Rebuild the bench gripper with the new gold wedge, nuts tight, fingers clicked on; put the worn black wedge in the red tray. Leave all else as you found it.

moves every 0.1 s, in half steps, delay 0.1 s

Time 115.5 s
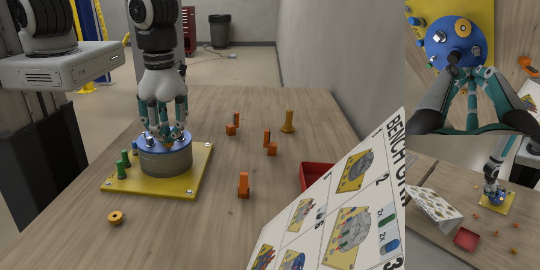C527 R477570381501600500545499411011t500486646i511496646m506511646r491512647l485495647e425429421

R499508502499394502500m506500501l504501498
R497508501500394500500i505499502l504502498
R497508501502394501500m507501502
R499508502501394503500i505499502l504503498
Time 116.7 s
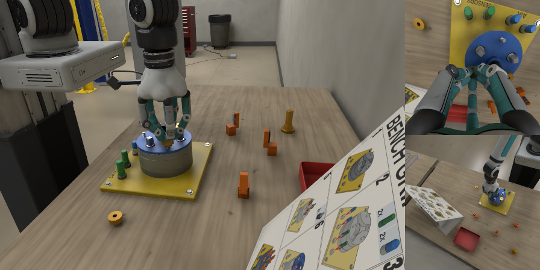C527 R477569382500600500581500559014t500486646i517495648m512512648r492511647l488497646e424429422

Rm496499498
Rt500499500i499500499m498500499r499501500l500500499
Rt500495500i503499499m501503499r497504499l496499499
R498498499t500492500i507498499m504506500r495506499l492497499
Rt500490500i510497500m506508500r494508500l488496500
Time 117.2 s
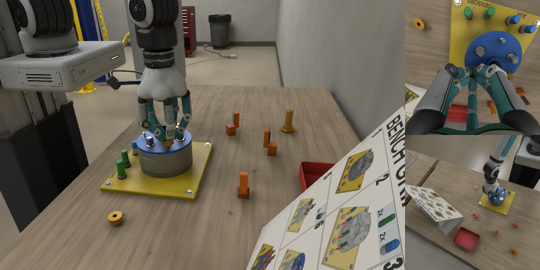C527 R477569382500600500581500559019t500482646i516495646m510514646r490514646l485496645e424429422

Rl491496502
hold
Rr499502500
hold
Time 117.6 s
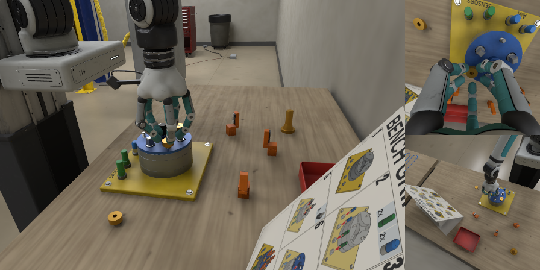C527 R477569382500600500581500559034t500475646i524492647m515520646r485520646l476492647e424429422

hold
R497506501
R497514501
R498516499
R498514499
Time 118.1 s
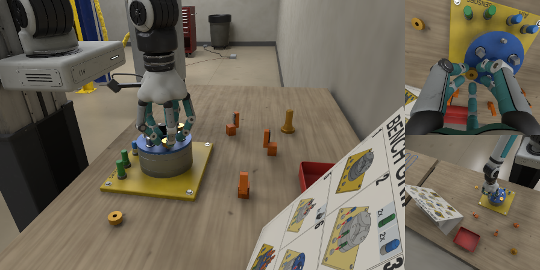C527 R477572382500600500581500559034t500475646i524492647m515520646r485520646l476492647e426430421

R498508499
R497502501
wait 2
Ri499500500l501500500
Rt500503500i496501500m498497500r502497500l504502500
Rt500504500i495501500m497496500l505502500
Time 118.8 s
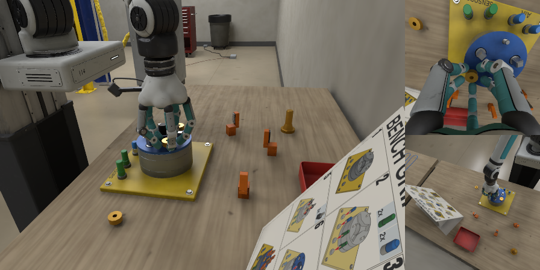C527 R477573382500600500581500559034t500475646i524492647m515520646r485520646l476492647e427430420

Rt500504500i495502500r503496500l505502500
Rt500504500i495502500m497496500r503496500l505502500
Rt500504500i495502500m497496500r503496500l501500499
Rt500499500i495502500m497496500r503496500l500500499
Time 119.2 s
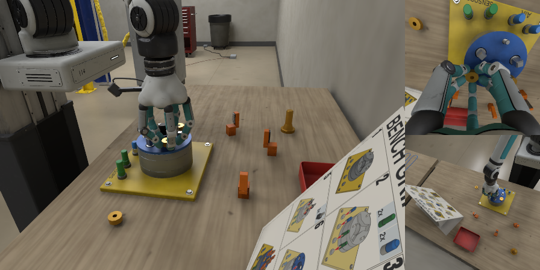C527 R477573382500600500581500559025t500479646i519494647m512516647r488517647l480494647e427430420

Ri500500499m500500499r503496500
Rt500505497i493502496m496494496r504495496l509503496
Rt500512495i485505491m491488492r509489492l517505492
R498496499t500515493i479507488m488484489r512485488l522507489
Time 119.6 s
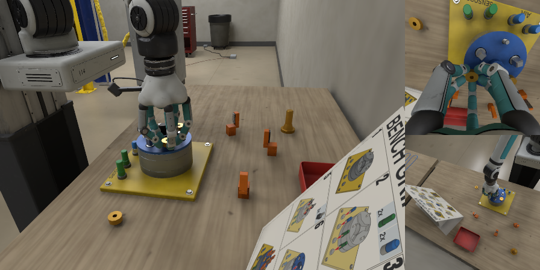C527 R477573382500600500581500559022t500478646i518494647m511515646r489514647l480494647e427430420

R498492499t500511495i484505491m491488492r508488492l516505492
R498492499m491488492
R497494501r509488492
Rl516505491
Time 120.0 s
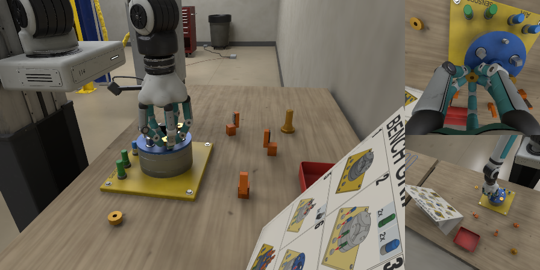C527 R477572382500600500581500559020t500481646i517495646m510514646r490514646l481494647e426430420

hold
hold
R498474499
R494450498
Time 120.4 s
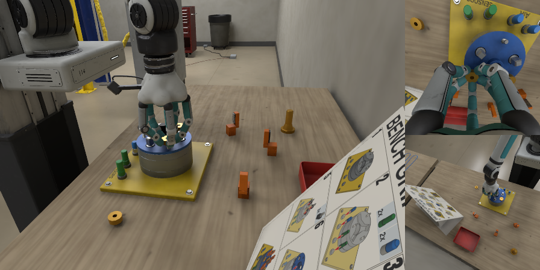C527 R477571382500600500581500559020t500481646i517495646m510514646r490514646l481494647e426430421

R474446484500498500500
R452456469
R434474454500496500500
R422492445m490488492r509489492l516506491
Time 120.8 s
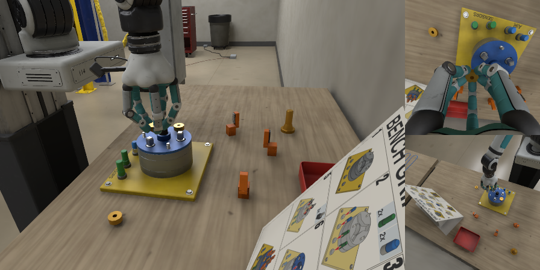C527 R468561375501600500580499560020t500481646i517495646m510514646r490514646l481494647e416425424

R419498444499496502500i484504491m490487491r510489492l517507490
R419500444499496502500t500512493i482504489m488486489r511487490l519507488
R419508444500496500500t500514493i480505488m487484488r512485489l521507487
R420518446498496499500t500514492i479506487m487483487r512484488l522507486
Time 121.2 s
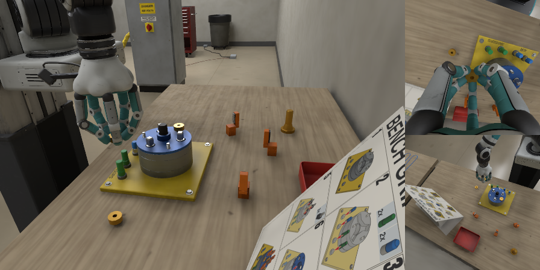C527 R450561363501600501578499563020t500481646i517495646m510514646r490514646l482495647e410425421

R427538451497496501500
R437558457499496502500m486483487
R453574465499496502500
R468586477497496501500
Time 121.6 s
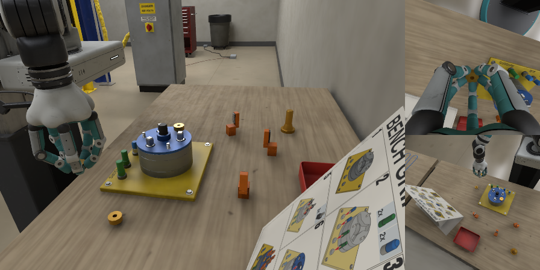C527 R437571354501600500576499565019t500481646i517496646m510514646r490514646l482495646e410428413

R483586489497496501500
R491578495497496501500
R496560499
R499540502
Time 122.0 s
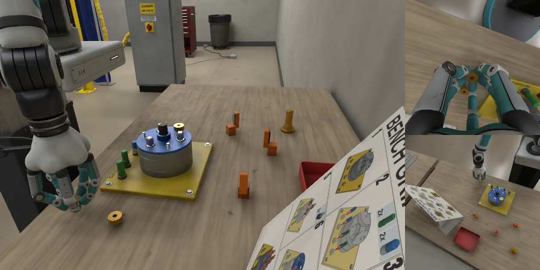C527 R433591351500600500574500567019t500481646i517496646m510514646r490514646l482495646e415438396

R499526504
R499518504
R499508502
R499502502
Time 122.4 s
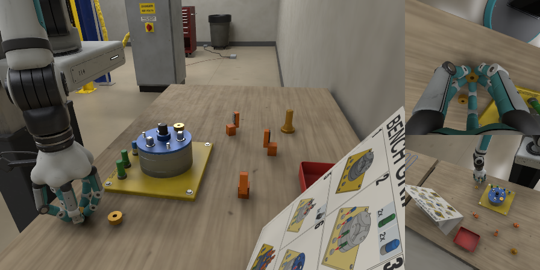C527 R433595351500600499574500567019t500481646i517496646m510514646r490514646l482495646e416441393

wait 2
Rt500507497i489502495m492492495r507492495l512504494
Rt500501500i499500500m500499500r500499500l501500500
Rt500499500i501500500m500501500r500501500l499500500
hold
Rt500499499i500500499m500500499r500500499l500500499
Ri501500499m501501499r499501499l499500499
Rt500495500i505498500m503504500r497504500l495498500
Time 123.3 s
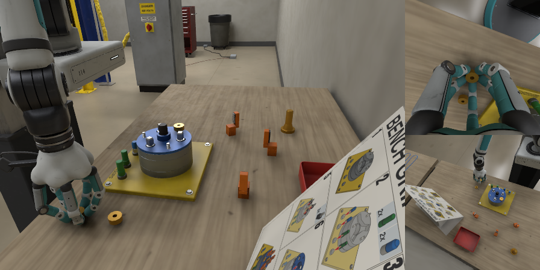C527 R433595351500600499574500567023t500479646i519495647m512516646r489515646l480494647e416441393

Rt500490500i511496500m507509500r493510500l491497500
Rt500490500i510496500l491496500
Rt500495500i507497500l494497500
hold
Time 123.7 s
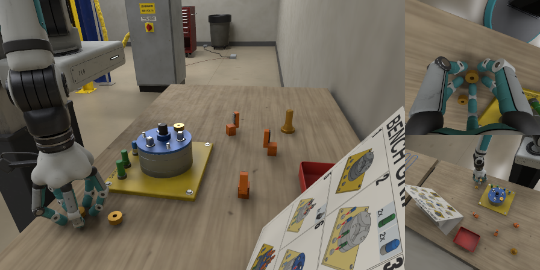C527 R433595351500600499574500567044t500469646i529491646m518524646r483524646l471491646e416441392

Rt500500501
hold
Rl501500500
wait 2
R500488500
R500476500500502500500
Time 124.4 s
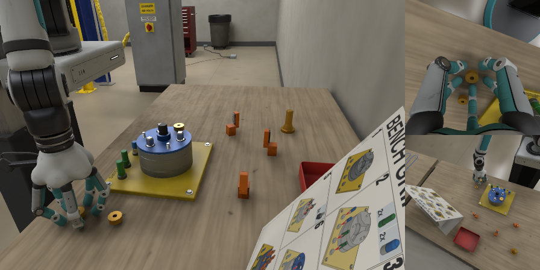C527 R433595351500600499574500567046t500469647i530491646m518525646r482525646l471490646e416441392

R499464502500514500500
R499452504500532500500
R502440505501558498500
R505434508501580498500
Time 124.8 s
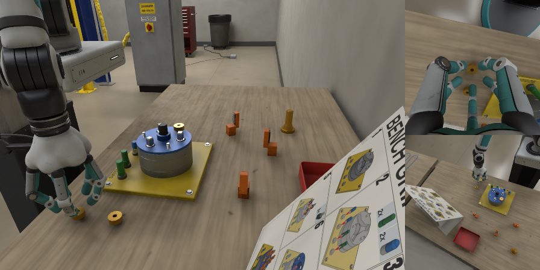C527 R434584351501600499589500545046t500469647i530491646m519525646r482525646l471490646e413434401

R510434514502590501500
R516436519502592501500
R522444526500590500500
R528450532501588498500
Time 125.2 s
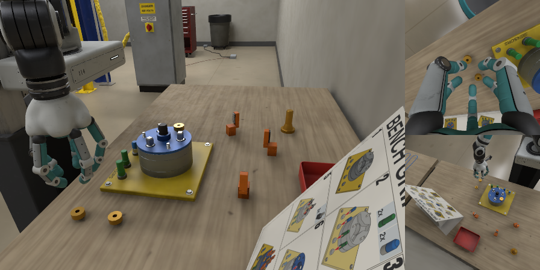C527 R437570355500600499597500478046t500469647i530491646m519525646r482525646l471490646e410428413

R533460536503586499500
R536468539503586499500
R539476543501586498500
R541484545500584500500
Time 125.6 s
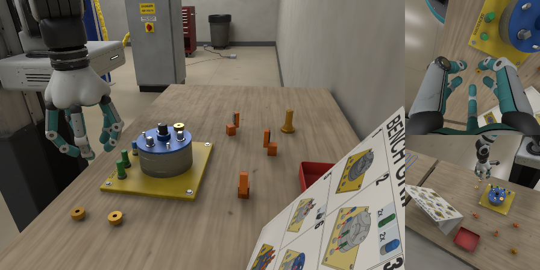C527 R445563364500600499563499422046t500469647i530491646m519525646r482525646l471490646e409424422

R541490545502582501500
R541494545503582499500
R541498545501584498500
R541500545501584498500
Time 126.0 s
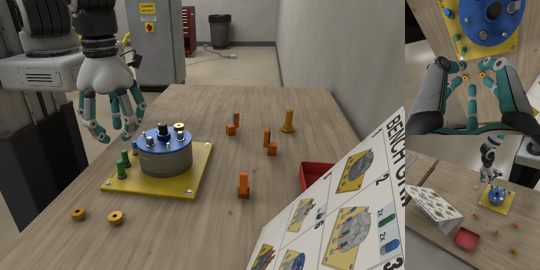C527 R455562374500600499504499400046t500469647i530491646m519525646r482525646l471490646e410423427

R541500545501582498500
R541498545501582498500
R541498545501584498500
R541500545501584498500
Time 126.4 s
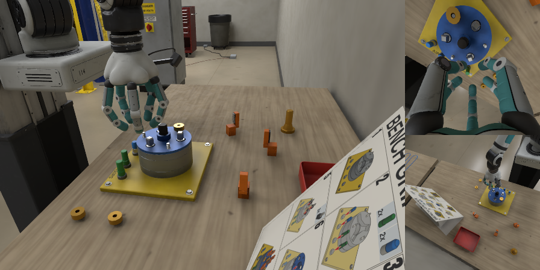C527 R463562383500600499450499413046t500469647i530491646m519525646r482525646l471490646e412423429

R541500545501582498500
R541498545503582499500
R541498545503584499500
R541502545500584500500
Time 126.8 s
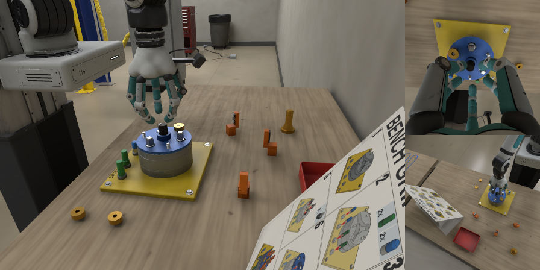C527 R473562394500600500408500460046t500469647i530491646m519525646r482525646l471490646e415424431

R539504545500584500500
R531516535501572498500
R518538520501546498500
R506542507501524498500
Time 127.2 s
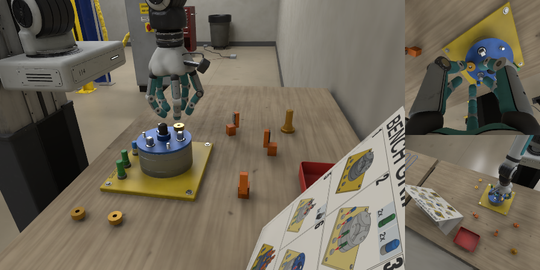C527 R481566403500600500402500519046t500469647i530491646m519525646r482525646l471490646e422426432

hold
R496502500
R496498500
hold
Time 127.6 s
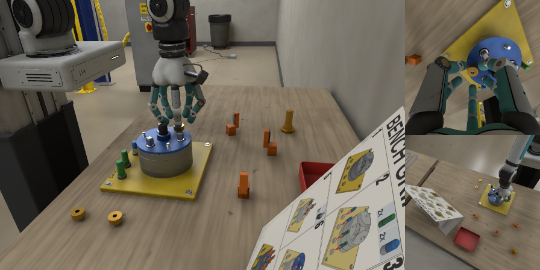C527 R481569403500600500403500523046t500469647i530491646m519525646r482525646l471490646e424426431

hold
hold
R499498497
hold
hold
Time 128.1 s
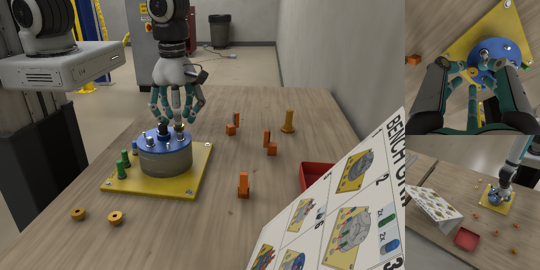C527 R481569403500600500403500523046t500469647i530491646m519525646r482525646l471490646e424427431

R498500499
hold
Rt500502500i499500500m499500500r500499500l501500500
Rt500505500i496501500m497497500r502497500l504502500
Rt500508500i493502500m495494500r504494500l507503500
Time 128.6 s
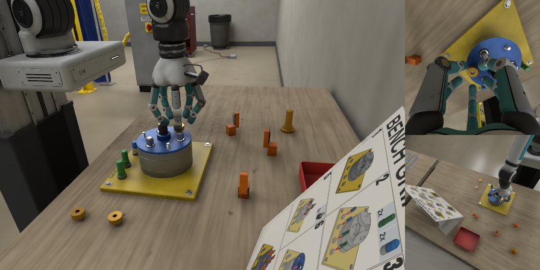C527 R481569403500600500403500523045t500470647i530491646m518525646r482525646l471490646e424427431

Rt500510500i490503500m494492500r506492500l510503500
Rt500511500i489503500m493491500r507491500l511503500
Rt500506500i489503500m494491500r507491500l510503500
Rt500506500i495501500m497496500r503496500l505502500
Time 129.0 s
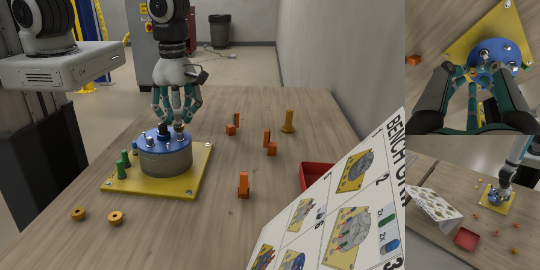C527 R481569403500600500403500523023t500482647i519494647m512516647r488517647l481494647e424427431

Ri496502500m497496500r503496500l504501500
Rt500507497i493503496m496494496r504494496l508503496
Rt500501500i499501500m499499500r501499500l502501500
Ri499500500r500499500
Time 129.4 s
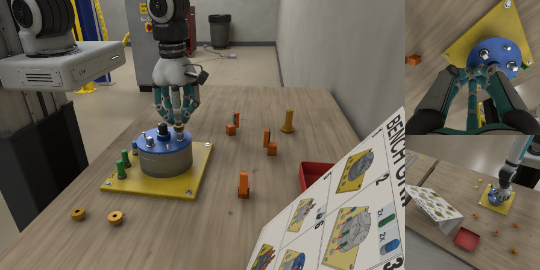C527 R481569403500600500403500523009t500488646i512496645m507510645r492511645l488496646e424427431

Rt500498501i501499501m501501501l498499501
Rm500500501
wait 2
R498504499
R498510499
R498518499
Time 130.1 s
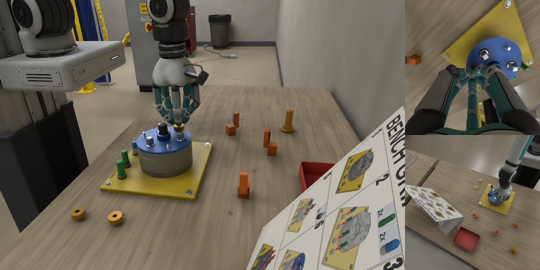C527 R481570403500600500403500523012t500486647i513496646m508511647r492511646l487496647e425427430

R496522499500494500500
R496518499500456500500
R498518499500418500500m501501501r500501501
R498518499500402500500
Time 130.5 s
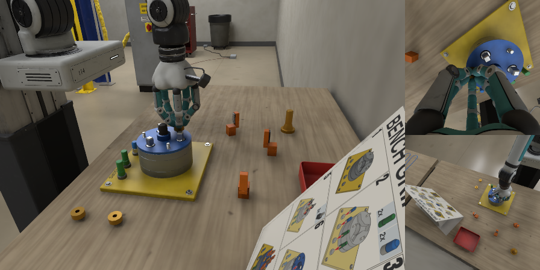C527 R481571403501600500400501508010t500486647i513495646m507510646r492510646l487495646e426427430

R498518499500398500500m501502501l499501501
R498518499500398500500l499502501
R498518499500398500500r500503502
R498518499500396500500m501503502l499502502
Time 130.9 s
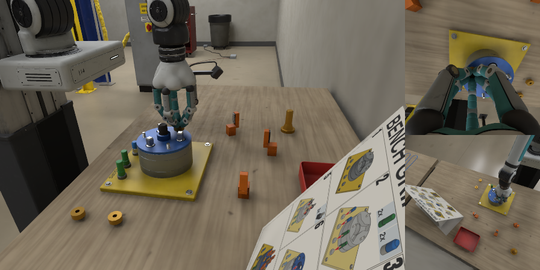C527 R481571403500600500428500430010t500486647i514495647m508510646r492510646l488495646e426427430

R499518497500396500500i499501500l498502502
R499518497500398500500
R499518497500398500500r499504502l497503502
R499518497500398500500r499504503
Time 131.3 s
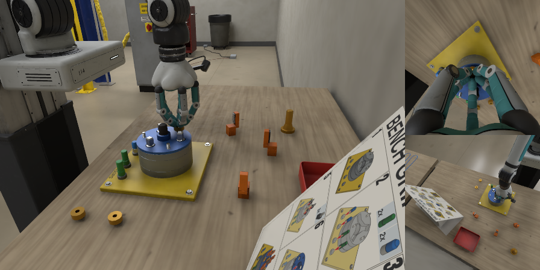C527 R481571403500600500489500401010t500486647i514495647m508510646r493510646l488495646e426427430

R498518499500398500500m501504503
R498518499502398501500r498505503
R499518497502396501500l496503503
R498518499502396501500i498501499m501505503
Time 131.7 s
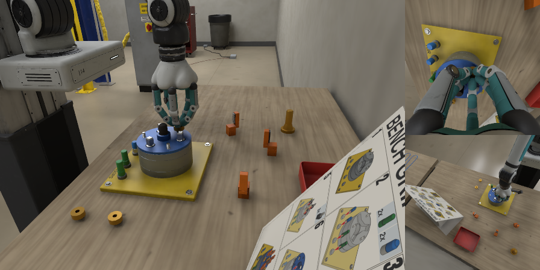C527 R481571403500600499561499421010t500486647i514496647m508510646r493510646l488495646e426427430

R498518499502398501500
R498520499502398501500r497505503l495503503
R498520499500398500500l494503502
R498520499500398500500m501505502r497506503
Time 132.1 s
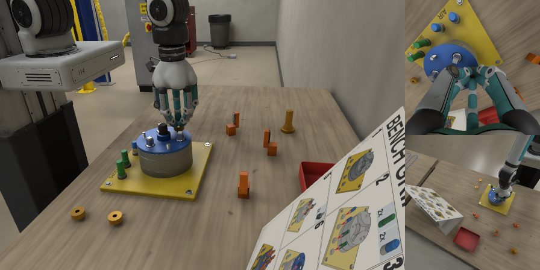C527 R481571403501600500600499497011t500486647i514496647m508511647r493511646l489496647e426427430

R500520500501398503500
R498520499501398503500i498500499
R498518499499396502500r497506503l493503503
R498518499499398502500m501505503
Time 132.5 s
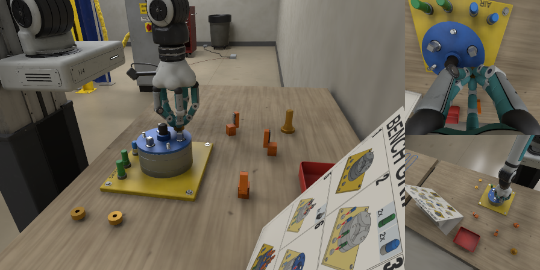C527 R481571403501600500579500561011t500486647i514496647m508511646r493511646l488496646e426427430

R498518499501398503500
R498518499501398503500r496506503
R498518499500398500500i498500499m502505503l493503503
R497520501500396500500l492503503
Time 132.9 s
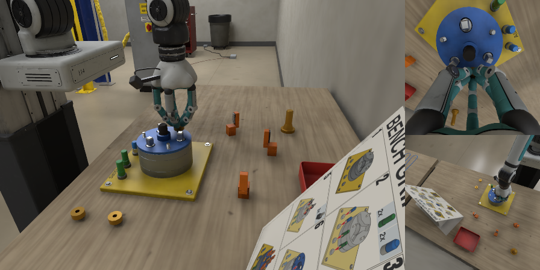C527 R481571403500600500514500599011t500486647i513496647m508511646r492511646l488496646e426427430

R497520501499396502500
R497520501499398502500
R497520501500408500500i501500500l492502503
R497520501500446500500m503504503
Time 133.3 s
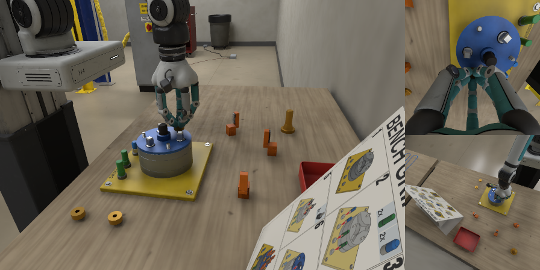C527 R481571403500600500433500575012t500486647i512496646m507512646r492512646l487497646e426427430

R497520501499482502500l492501503
Rm504504503
hold
R496516500
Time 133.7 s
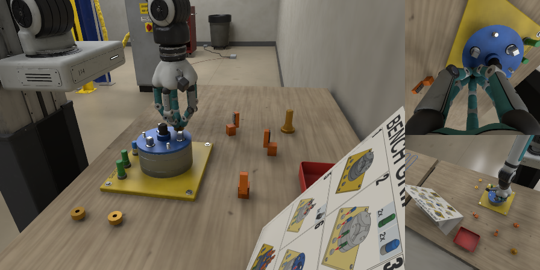C527 R481571403500600500423500563012t500486647i513496646m507512646r491512646l487497646e426427430

R496506500m505504503
R495498502500508500500r498505503l492500503
R495496502500546500500r498504503l494499502
R497498501500584500500m502502501r499501501l504498498
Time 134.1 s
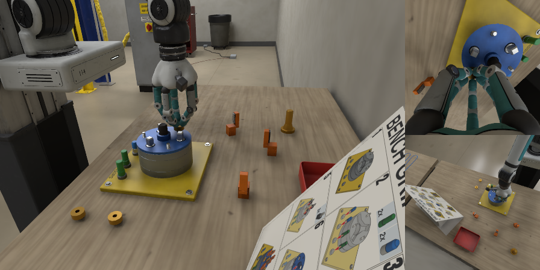C527 R481570403500600500428500569017t500486647i513496646m510514648r490515648l480497649e425427430

R498498499500598500500m498497498r502497498l506499498
R498498499500600500500r502496497l506499498
R498498499500602500500m497497498
R498500499500602500500r501498499
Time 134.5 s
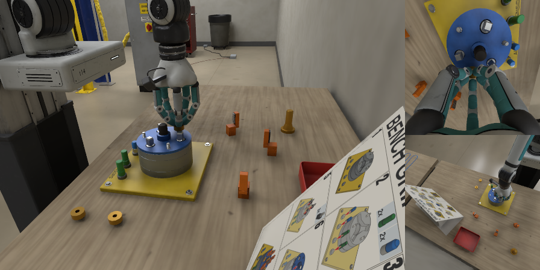C527 R481570403500600500494500600014t500486647i513496646m510513647r491513647l486496647e425427430

R498500499500600500500
R498500499500600500500
R498500499500600500500
R498500499500602500500
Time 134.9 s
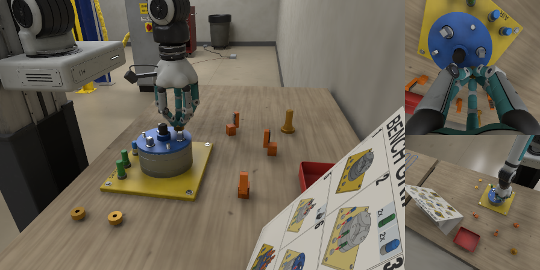C527 R481570403500600500573500568012t500486647i513496646m508512647r492512647l486495647e425427430

R498498499500602500500
R498498499500600500500
R498500499500600500500
R498500499500600500500
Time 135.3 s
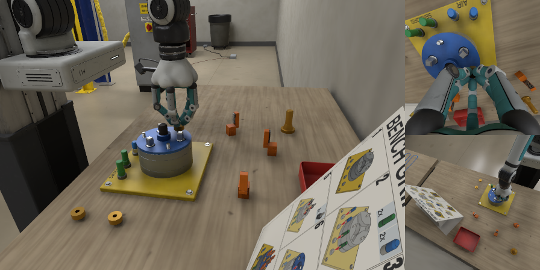C527 R481570403500600500600500507012t500486647i513496646m508512647r492512647l486495647e425427430

R498498499500600500500
R497498501500602500500
R497500501500602500500
R496500499500600500500
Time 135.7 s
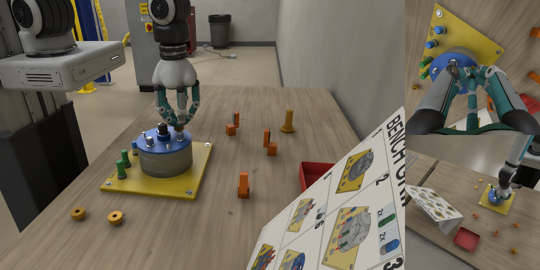C527 R481570403500600500569500427012t500486647i513496646m508512647r492512647l486495647e425427430

R498498499501600498500
R498498499501600498500
R496500499500600500500
R498500499500602500500
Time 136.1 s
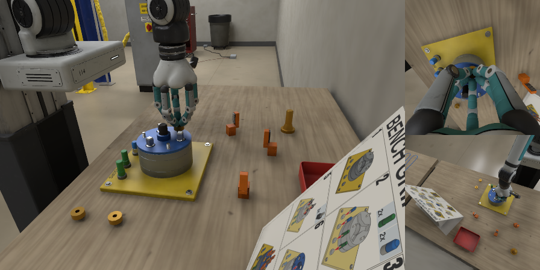C527 R481570403500600500498500400012t500486647i513496646m508512647r492512647l486495647e425427430

R498498499500602500500
R498498499500600500500
R498498499500600500500
R498500499500600500500
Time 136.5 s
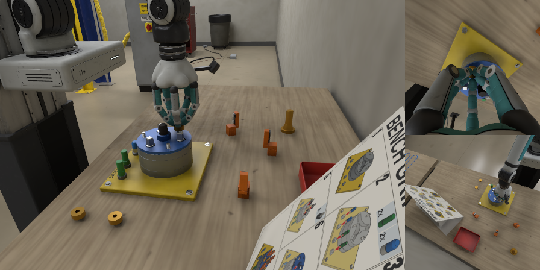C527 R481570403500600500428500430012t500486647i513496646m508512647r492512647l486495647e425427430

R498500499500600500500
R498498499500602500500
R497498501500602500500
R497500501500588500500
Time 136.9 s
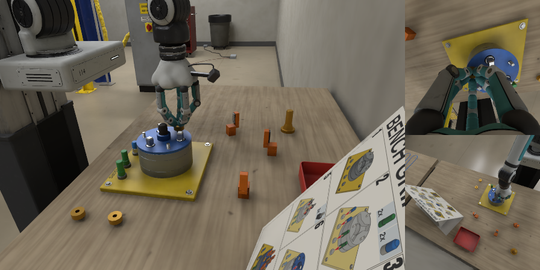C527 R481570403500600500400500501012t500486647i513496646m508512647r492512647l486495647e425427430

R498508499500548500500
R498512499500502500500
R496508499500450500500
R496508499498412499500
